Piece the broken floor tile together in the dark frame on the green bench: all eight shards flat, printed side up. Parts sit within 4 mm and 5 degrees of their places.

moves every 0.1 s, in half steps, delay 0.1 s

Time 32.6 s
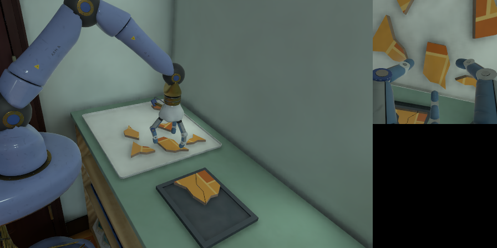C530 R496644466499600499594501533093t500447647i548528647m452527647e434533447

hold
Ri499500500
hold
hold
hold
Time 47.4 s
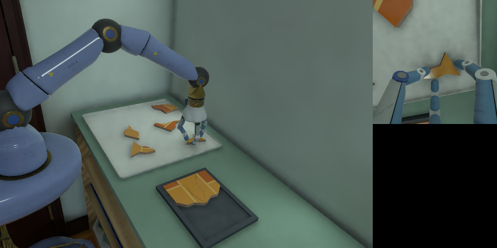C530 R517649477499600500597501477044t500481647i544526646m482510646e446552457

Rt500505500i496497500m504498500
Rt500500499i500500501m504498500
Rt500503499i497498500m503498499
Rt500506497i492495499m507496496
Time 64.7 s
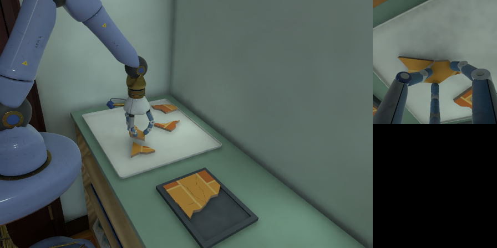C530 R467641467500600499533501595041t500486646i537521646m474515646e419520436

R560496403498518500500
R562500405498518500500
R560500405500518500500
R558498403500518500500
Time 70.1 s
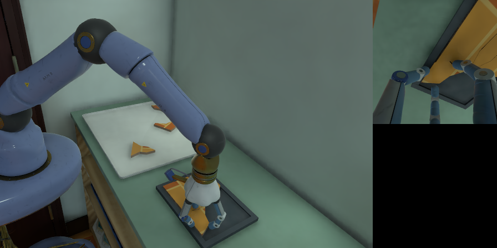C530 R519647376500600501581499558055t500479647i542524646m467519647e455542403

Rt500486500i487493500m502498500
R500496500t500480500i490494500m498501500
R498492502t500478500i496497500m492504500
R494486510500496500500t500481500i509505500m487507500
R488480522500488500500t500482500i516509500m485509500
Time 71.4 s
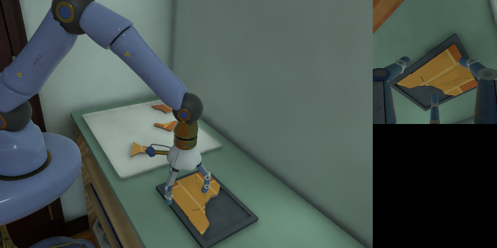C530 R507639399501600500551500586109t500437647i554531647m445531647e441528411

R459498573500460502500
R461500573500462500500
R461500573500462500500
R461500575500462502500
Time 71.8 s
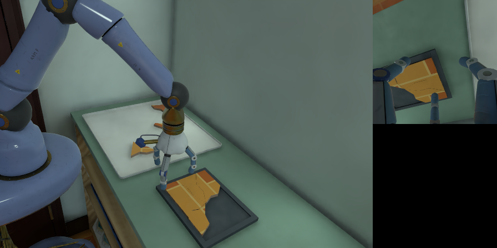C530 R498639414501600500524500597109t500437647i554531647m445531647e435524416

R459500575500462502500
R459498573500462500500
R459498571500462500500
R461500571500460502500
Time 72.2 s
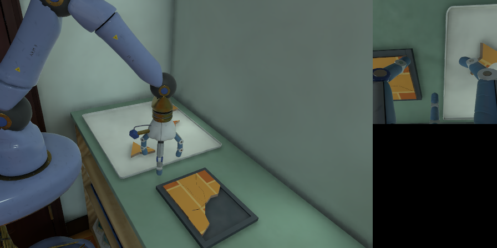C530 R490639430501600499496501600109t500437647i554531647m445531647e430521420

R461500573500460502500
R461500571500462500500
R465500565500466500500
R471502555500472502500
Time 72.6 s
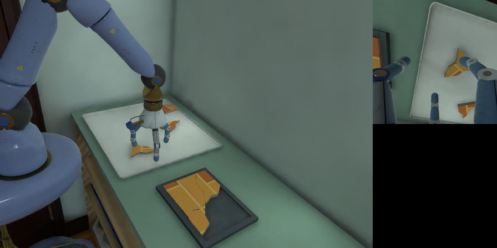C530 R481639446501600499467501594109t500437647i554531647m445531647e426520424

R477508542502478502500
R483516530502484500500
R490518516500492500500
R496516508500496500500
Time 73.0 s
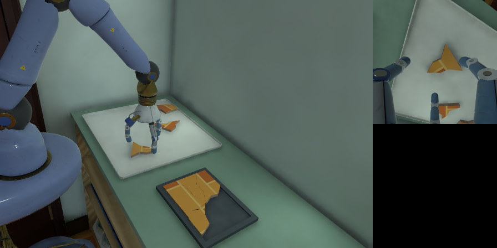C530 R476641455501600499451501587109t500437647i554531647m445531647e426520426

R498512502
R500510500
hold
hold
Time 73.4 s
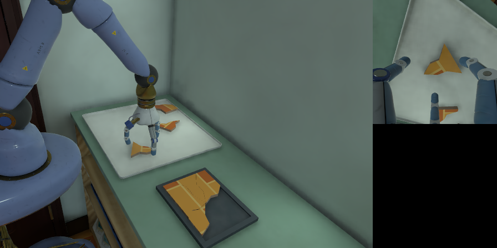C530 R476644457501600499449501586109t500437647i554531647m445531647e428522428

R500500500
hold
Rt500512500i501500499m507496500
Rt500515501m510494501
Rt500515501m510494501
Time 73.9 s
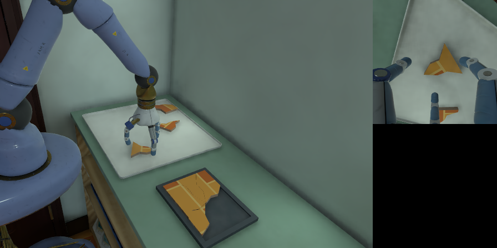C530 R476644457501600499450501586103t500443647i554531647m448530647e428522428

Rt500514500m510494500
Rt500514499m510495499
Rt500513498m510495499
Rt500511499m508495499
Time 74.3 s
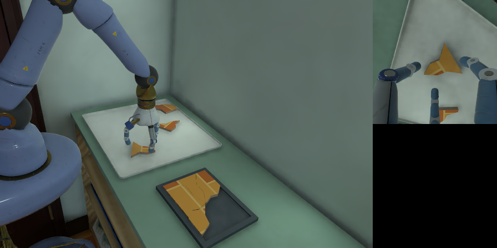C530 R476644457501600499450501586082t500462647i555531646m461523647e428522428

Rt500506500m507496500
Rm506496500
Rm506497500
Rm506497500
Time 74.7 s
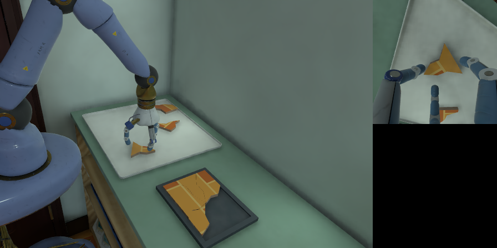C530 R476644457501600499450501586070t500469647i555531646m469518647e428522428

hold
hold
R500508500
R500516502
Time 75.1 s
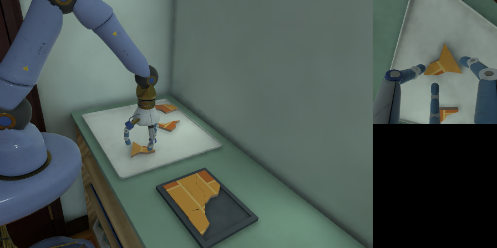C530 R476644457501600499450501586067t500469647i555531646m474515647e428522428

R500520502
R500520500
R500514500
R500508500e502502510
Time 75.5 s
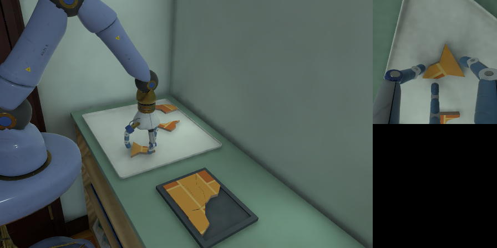C530 R476648457501600499449501586066t500469647i555531646m474515647e430523429

hold
hold
hold
Rt500503500i496498501m502498500
Rt500506500i495497501m504497500
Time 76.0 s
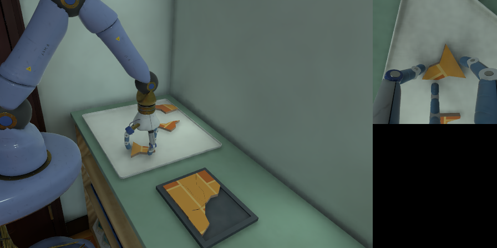C530 R476649457501600499450501586066t500470647i555531646m474515647e431524430

Ri495497500m504497500
Rt500506500i496498500m505498500
Rt500506500i496498500m505498500
Rt500506500i496498500m505498500
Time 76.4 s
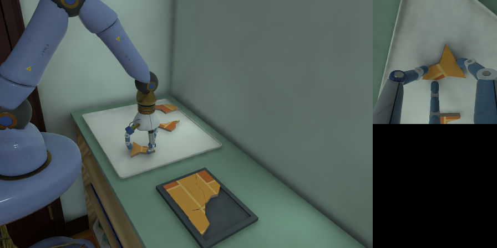C530 R476649457501600499450501586054t500477647i550528647m479512647e431524430

Rt500501500i500501500m504497500
Rm502498500
Rt500507497i492495500m507495497
Rt500508497
hold
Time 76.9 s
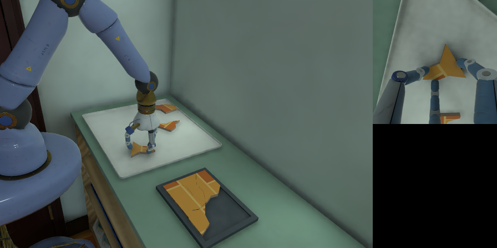C530 R476649457501600499449501586049t500479647i548528647m482510647e431524430

Rt500505499i493496500m506497497
Rt500506498i492496500m507496496
Ri492495500m509495496
Rt500507497i490494499m510494495
Rt500508496i489494499m511494494
Rt500509496i488493499m512493494
Ri487492499m513492493
Rt500510495i485491498m514492492
Rt500511495i484491498m515491492
R498500500t500512494i483490498m516491491
Rt500513493i482489497m517490490
R500498500
R500496500
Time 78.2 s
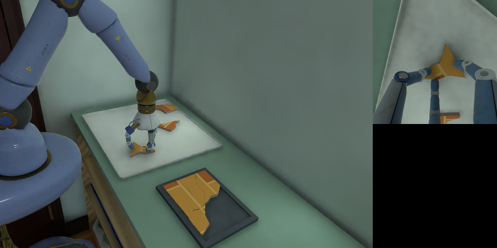C530 R476649457501600499449501586041t500484646i544526646m484509646e430523430

R500494500
R500488500
R500484498
R504480494500506500500
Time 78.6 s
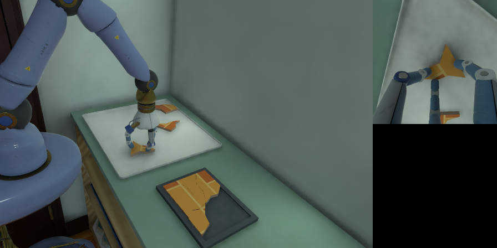C530 R476647457501600499450501586041t500484646i544526646m484509646e430523430

R508478490500512500500
R514476484500518500500
R520478480500526500500
R526482474500532500500
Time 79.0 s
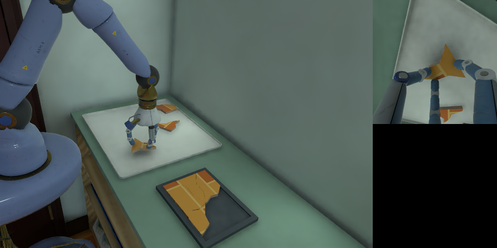C530 R477643455501600499457501590041t500484646i544526647m484509646e427521428

R529486471500536500500
R531492469500538500500
R531498469500538500500
R531500471500538500500
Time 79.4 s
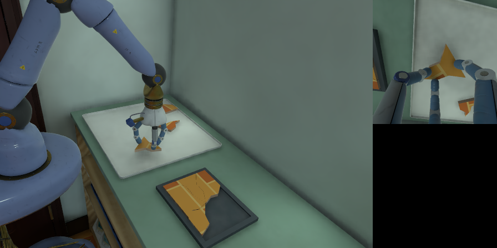C530 R483640449501600499481501598041t500484646i544526647m484509646e428521426

R531498471500540500500
R529500469500540500500
R529500469500538500500
R529500469500538500500
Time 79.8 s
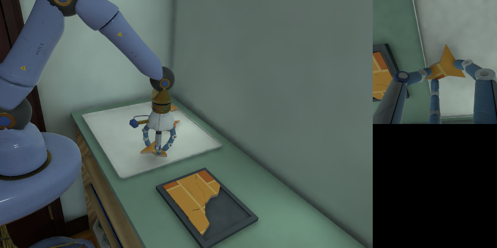C530 R489640442500600499510501599041t500484645i544526647m484509646e431523426

R531498469500538500500
R531500469500538500500
R531500469498538498500
R531498469498538498500
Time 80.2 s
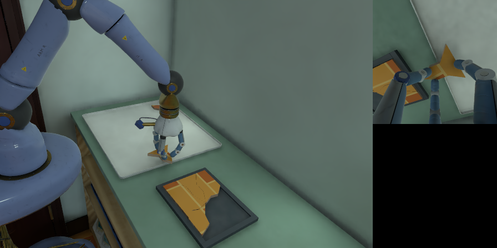C530 R496640435499600499538501592041t500484645i544526647m484509646e434525425

R531498471500538500500
R531498469500538500500
R529500471500538500500
R529500471500540498500
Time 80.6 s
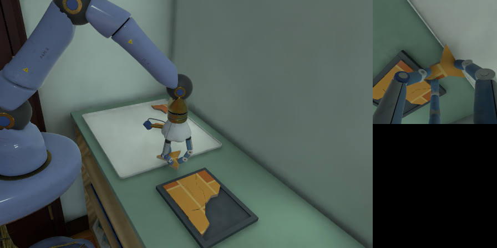C530 R502640429499600499563501578041t500484645i544526647m484509646e438527425

R531500469500540498500
R531500469500538500500
R531500469500538500500
R529500469500538500500
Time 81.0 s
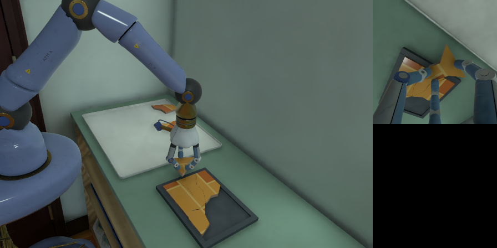C530 R508640422499600499583501556041t500484645i544526647m484509646e442530425

R531500469500538498500
R531500471500538498500
R531500471500538500500
R531500471500538500500
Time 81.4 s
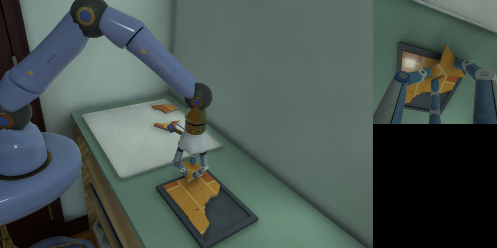C530 R515640416499600499595501531041t500484645i544526647m484509646e447534424

R531500469500538498500
R529498469500538498500
R529498469500538500500
R529498469500538500500
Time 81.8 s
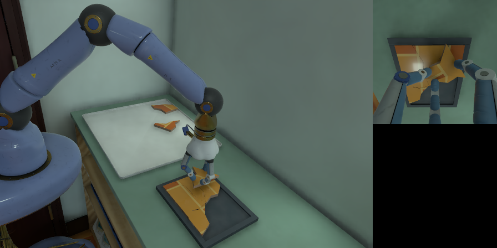C530 R521640409499600500600501502041t500484645i544526647m484509646e451538423

R531498469500538498500
R531498469500540498500
R529500469500538500500
R527500472500534500500
